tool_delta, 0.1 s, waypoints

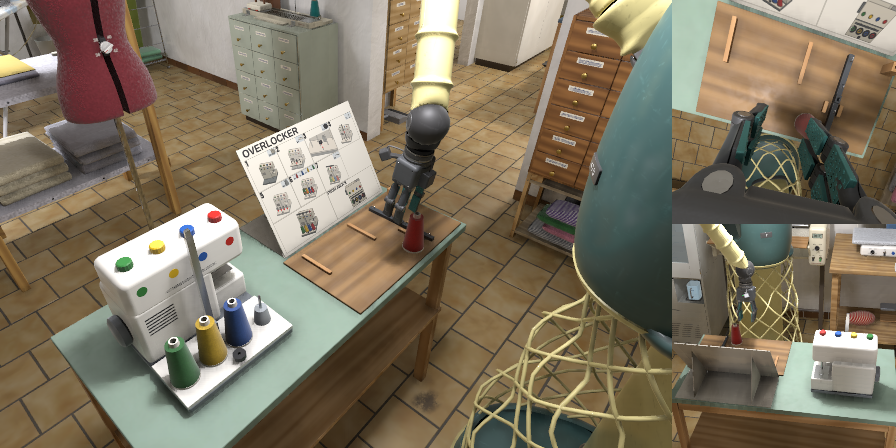R 154 624 879, -14 98 11, 67 1 74, 52. Camera 794, 0 61 79, 100 0 0

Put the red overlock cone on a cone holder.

R495531501499500500500
